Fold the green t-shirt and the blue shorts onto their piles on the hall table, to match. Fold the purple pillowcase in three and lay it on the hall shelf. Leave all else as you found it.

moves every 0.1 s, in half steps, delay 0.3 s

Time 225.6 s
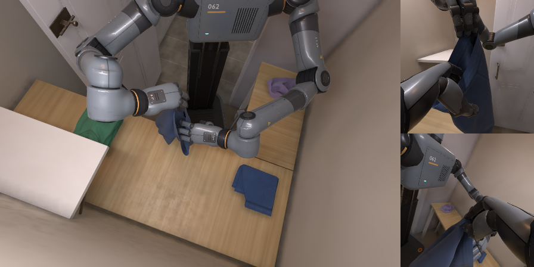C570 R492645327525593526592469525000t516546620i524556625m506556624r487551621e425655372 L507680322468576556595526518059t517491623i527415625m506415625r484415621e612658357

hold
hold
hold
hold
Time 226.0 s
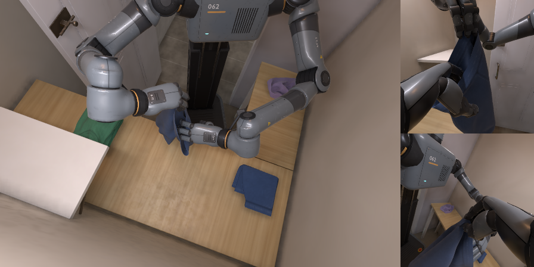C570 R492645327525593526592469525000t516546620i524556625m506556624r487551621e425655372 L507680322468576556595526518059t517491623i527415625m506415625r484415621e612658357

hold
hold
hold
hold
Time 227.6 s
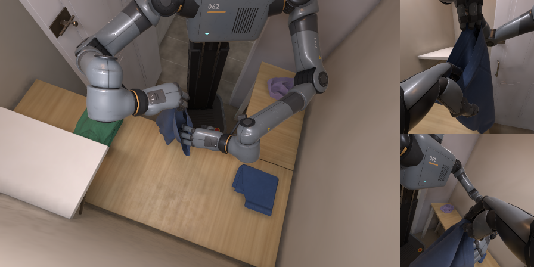C570 R492645327525593526592469525000t516546620i524556625m506556624r487551621e425655372 L509685320470576557595525518058t517491623i527416625m506416625r484417621e611659357

L507524487499500496500t500499500m500502500r500500499
L506524486499500496500t500497500i500502500r500504500
L505524485499502496500t500493500i500504500m500502500r500504500
L505524485499502496500t500499500i500501500m500501500r500502500
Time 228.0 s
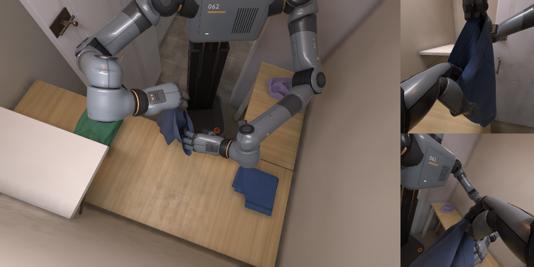C570 R492645327525593526592469525000t516546620i524556625m506556624r487551621e425655372 L511690316472577557596522518051t517486623i527419625m506418625r485421621e608659356

L505522487499502496500t500495500i500503500m500503500r500503500
L505522487497502497500t500502500i500501500r500498500
L502520490497502497500r500498500
L502516493
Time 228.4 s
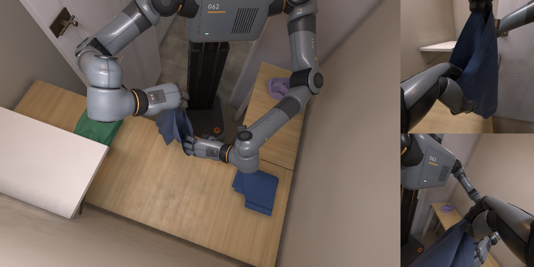C570 R492645327525593526592469525000t516546620i524556625m506556624r487551621e425655372 L512693313474578557597520516045t517483623i526422625m506420625r485424621e606659355

L502512496499500499500
hold
hold
hold
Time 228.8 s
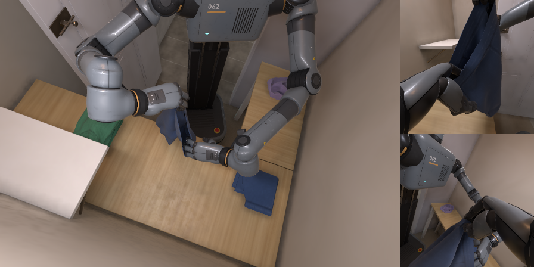C570 R492646327525593526592469525000t516546620i524556625m506556624r487551621e425655372 L513695311476579556597518515045t517484623i526423625m506422625r485422621e603658354

hold
hold
hold
hold
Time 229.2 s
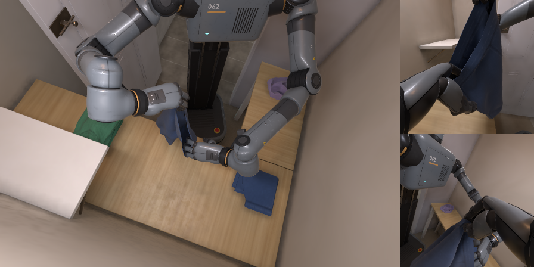C570 R493646327525593526592469525000t516546620i524556625m506556624r487551621e425655372 L513695311477580556597518515045t517484623i526423625m506422625r485422621e603658354

hold
Lr500501500
hold
hold
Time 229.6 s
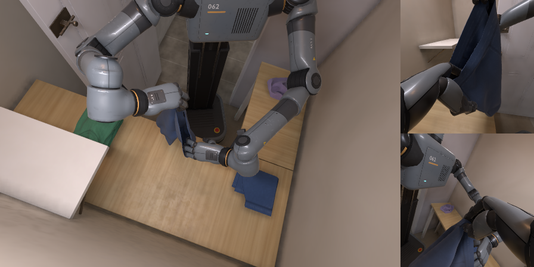C570 R492646327525593526592469525000t516546620i524556625m506556624r487551621e425655372 L513695311477580556597518515045t517484623i526423625m506422625r485422621e603658354

hold
hold
hold
hold
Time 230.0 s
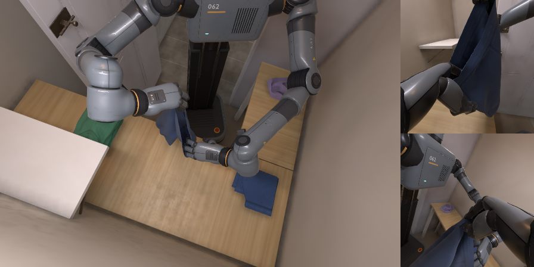C570 R492646327525593526592469525000t516546620i524556625m506556624r487551621e425655372 L513695311477580556597518515045t517484623i526423625m506422625r485422621e603658354

hold
hold
hold
hold
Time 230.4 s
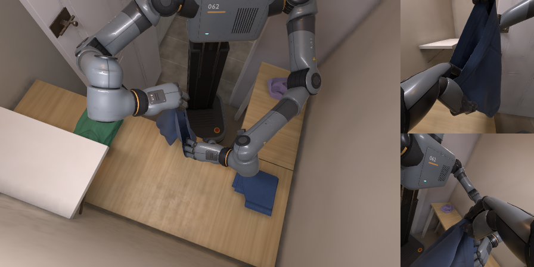C570 R493646327525593526592469525000t516546620i524556625m506556624r487551621e425655372 L513695311477580556597518515045t517484623i526423625m506422625r485422621e603658354

hold
hold
hold
hold
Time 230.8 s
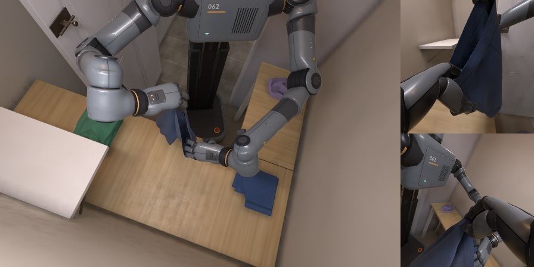C570 R492646327525593526592469525000t516546620i524556625m506556624r487551621e425655372 L513695311477580556597518515045t517484623i526423625m506422625r485422621e603658354

hold
hold
L500506497t500499500i500501500m500501500
L500502494t500496500i500502500r501506500
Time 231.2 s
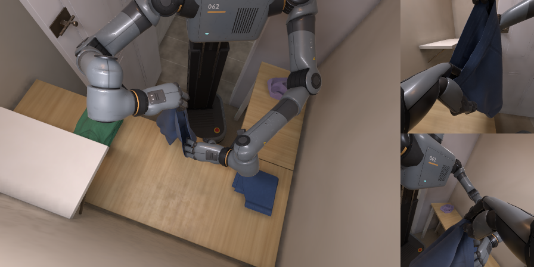C570 R492646327525593526592469525000t516546620i524556625m506556624r487551621e425655372 L513695311477580556597518515045t517484623i526423625m506422625r485422621e603658354

L502498493t500498500m500502500r500502500
L500496492t500495500i500503500r500505500
L499494490t501487498i499508499m500505499r500504500
L499492490t500497500i500504500m500505500r500505500
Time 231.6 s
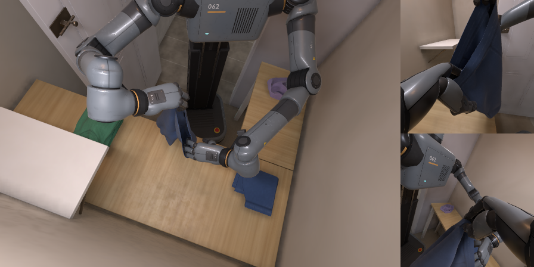C570 R493645327525593526592469525000t516546620i524556625m506556624r487551621e425655372 L513695310477580556597518515042t517482623i526424625m506423625r485425621e603657354

L500494492t500498500i500504500m500505500r500504500
L499498493t500500501i500503501m500504501r500505500
L499502496i500504500m500505500r500505500
L497504497t500495500i500505500m500505500r500505500
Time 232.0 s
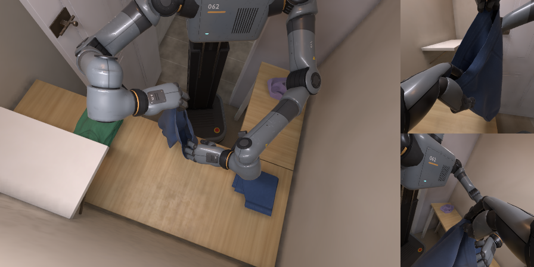C570 R492645327525593526592469525000t516546620i524556625m506556624r487551621e425655372 L513692308477580556597518515029t517475623i526430624m506428624r485430621e601656353

L497506497i499506500m500506500r500505500
L496506498t500496500m500505500r500505500
Lt500497500i499505500m500505500r500505500
L497506500t500496500i499506500m500506500r500505500
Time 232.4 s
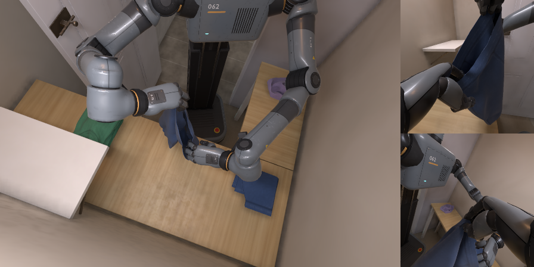C570 R493645327525593526592469525000t516546620i524556625m506556624r487551621e425655372 L512690307477580556597518515020t517471623i525436625m506435625r486437621e600654352

L497506500t500496500i499506500m500505500r500505500
Lt500496500i499506500m500506500r500505500
L500508500t500496500i499506499m500506499r500506500
Lt500496500i499507499m500506499r501506500
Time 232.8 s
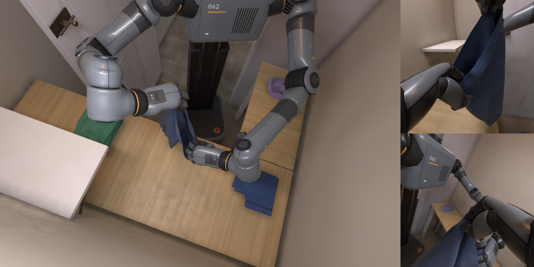C570 R492645327525593526592469525000t516546620i524556625m506556624r487551621e425655372 L511690307477580556597518515010t517468623i524442625m506441625r486442621e599654352

L500508500t500496500m500505500r501506500
Lt500495500i500505499m500504500
Lt500494500m500504500
hold
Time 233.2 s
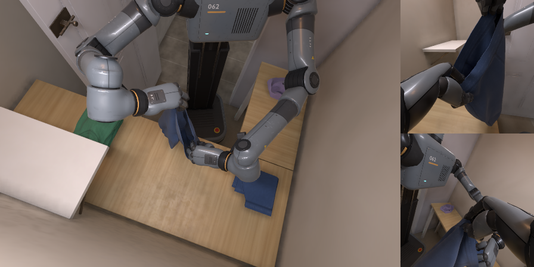C570 R492645327525593526592469525000t516546620i524556625m506556624r487551621e425655372 L511690307477580556597518515000t517464624i524448625m506448624r487449621e599654352

Lt501486495i499508497m500504498
Lt503475490i499515494m500508496
Lt504467485i498520491m500510494
hold
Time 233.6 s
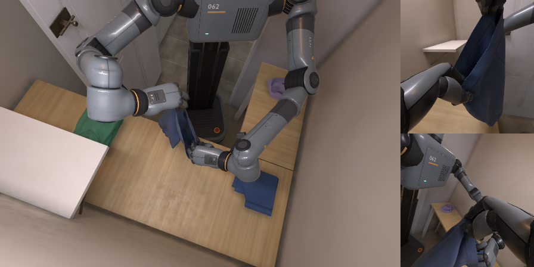C570 R492645327525593526592469525000t516546620i524556625m506556624r487551621e425655372 L511690307477580556597518515000t516463625i524449625m506450626r487452621e599654352

hold
hold
hold
hold
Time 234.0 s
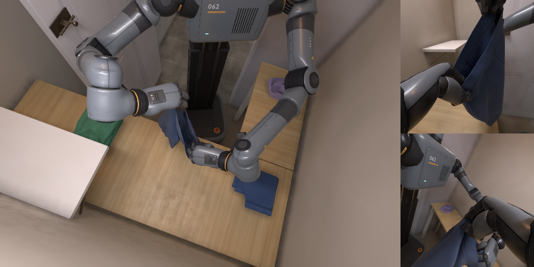C570 R493645327525593526592469525000t516546620i524556625m506556624r487551621e425655372 L511690307477580556597518515000t515462624i524451625m506450625r487452621e599654352

hold
hold
hold
hold
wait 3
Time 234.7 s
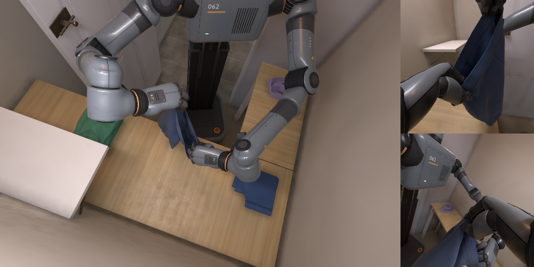C570 R493645327525593526592469525000t516546620i524556625m506556624r487551621e425655372 L511690307477580556597518515000t515462624i524451625m506450625r487452621e599654352

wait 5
L501506499499500499500
R497508497499502501500 L502506496
R496510493497504503500 L500506494497500500500
R495514491497504503500 L502506493494500500500
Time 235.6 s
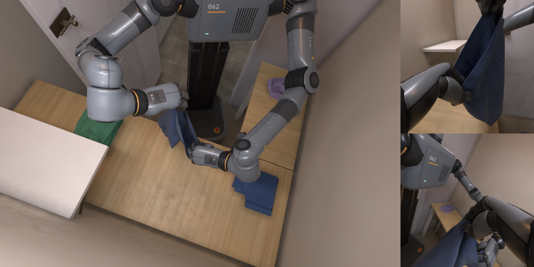C570 R492645327525593526592469525000t516546620i524556625m506556624r487551621e425655372 L511690306477580556597518515000t515462624i524451625m506450625r487452621e599654352

R492516488496506501500 L503504489492500500500e503486494
R492518486494508503500 L503502486490502498500e500482494
R489520483494508503500 L502500484490500498500
R488522481493508504500 L502500482489500500500
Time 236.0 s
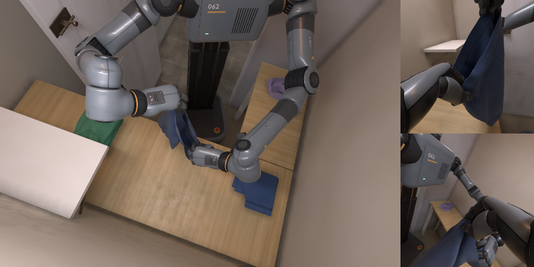C570 R491647325524594523593471523000t516546620i524556625m506556624r487551621e424655373 L511690305477582553597518514000t515462624i524451625m506450625r487452621e599652351

R487522477490510504500 L503498477487500498500
R485522476490512504500 L502498476486500497500
R485524476491514505500 L502498476484500498500
R484526474491514505500 L504498475483502499500
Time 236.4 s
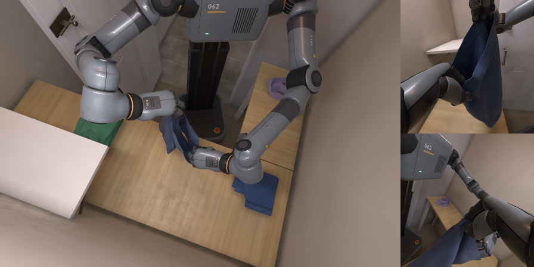C570 R489650320523596517595474518000t516546620i524556625m506556624r487551621e423656374 L512688300478586546598518512000t515462624i524451625m506450625r487452621e598650350

R482526473489514505500 L504498472482502498500
R481526471490514507500 L505498470482500498500
R480528470490514507500 L507498469482500498500
R481530468488514508500 L507498469482500498500
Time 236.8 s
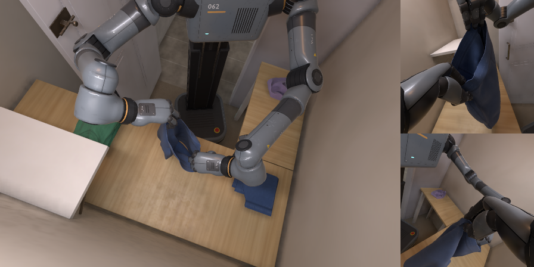C570 R486653315521597509597478511000t516546620i524556625m506556624r487551621e422656376 L513687295480591537598518510000t515462624i524451625m506450625r487452621e597648350

R484530468488514508500 L505496470482500498500
R483530467488514508500 L505496470480500499500
R480532467488514508500 L507496469480500499500
R481532468488514508500 L507498469480500499500
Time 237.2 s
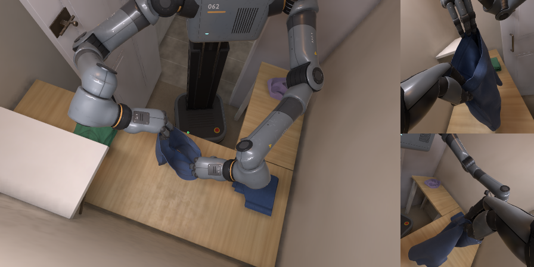C570 R480658307516599498599484501000t516546620i524556625m506556624r487551621e421656378 L514684287481596523598518507000t515461624i524451625m506450625r487452621e596644348

R481530468490514510500 L505498468480500499500
R481530468491514508500 L505498470482500498500
R483530470491514508500 L505498470483500499500
R483530470490514510500 L505498470483502499500
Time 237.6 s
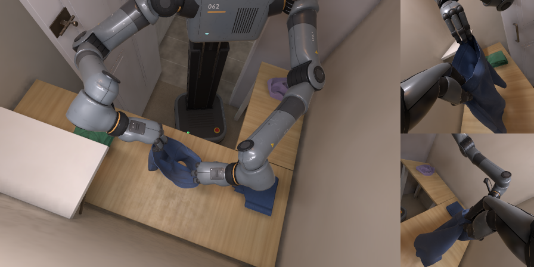C570 R476663300510599490599489492000t516546620i524556625m506556624r487551621e421656379 L515682280482598510598518504000t515461624i524451624m506450625r487452621e596643348

R483528470490512510500 L506498472482502501500
R484526471491512508500 L505498473482500501500
R485522476493510507500 L506500475483500499500
R485522478494510508500 L505500476486500500500e497488497
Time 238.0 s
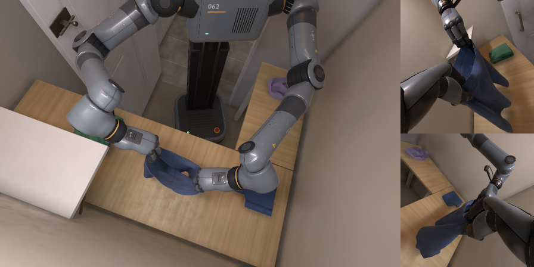C570 R472668292502598483598495482000t516546620i524556625m506556624r487551621e421657380 L516680273482598497598518501000t515461624i524451624m506450625r487452621e594641348

R487522477494510508500m500491496 L505500479487500501500
R488524478493508507500 L505500479486500500500
R488522481494508505500 L505502482489500500500
R489520486497506506500 L505502485492500500500r500501499
